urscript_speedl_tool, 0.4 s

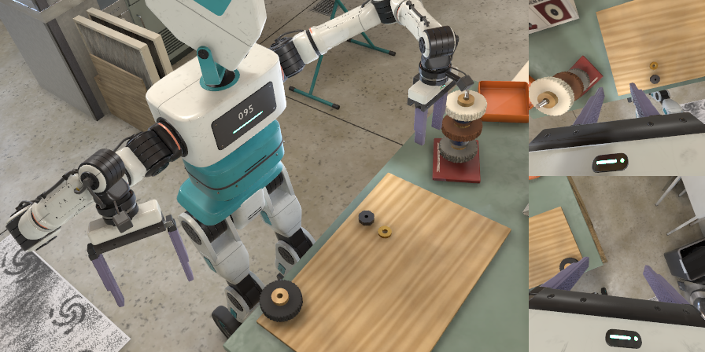R -345 827 520, 11 94 -32, -95 0 -32, 128. L 272 912 952, 0 100 0, -73 0 -68, 61. Camera 1166, -11 72 68, 99 15 0

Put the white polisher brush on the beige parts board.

speedl(in_tool([0.000, 0.000, 0.000, 0.00, 0.00, 0.00]), a=5) # right
rq_move(0) # right
speedl(in_tool([-0.001, -0.167, -0.103, -0.01, 0.00, 0.00]), a=5) # left
rq_move(134) # left
